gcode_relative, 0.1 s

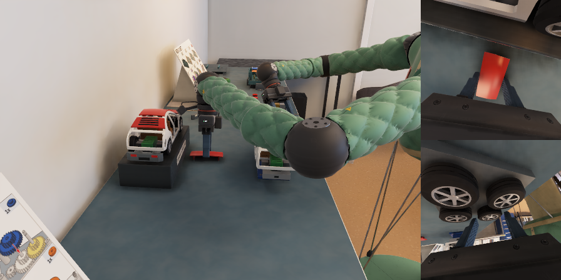R 562 -70 891, -48 52 -71, -73 -68 0, 58. L 756 324 873, -4 17 -98, 23 -96 -17, 49. Camera 418 1312 1336, 29 -88 -38, -95 -32 1

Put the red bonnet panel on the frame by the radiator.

T2 G91 G1 X-0.6 Y-0.1 Z2.3 A0.0 B0.0 C0.0 S43.2
